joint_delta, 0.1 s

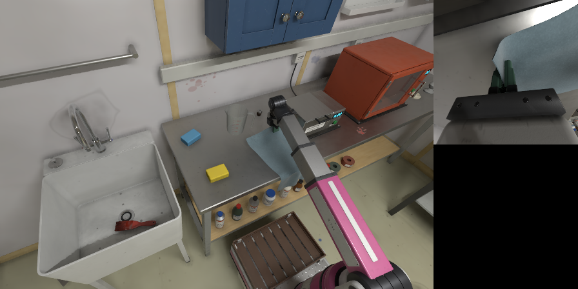R joints 7 103 134 148 -9 -108 82, 717 -124 925, -10 -14 -99, -99 4 10, 2. Camera 71 582 1784, 59 -30 -75, -43 -90 3

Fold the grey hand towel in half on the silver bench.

R496512514514492484488498
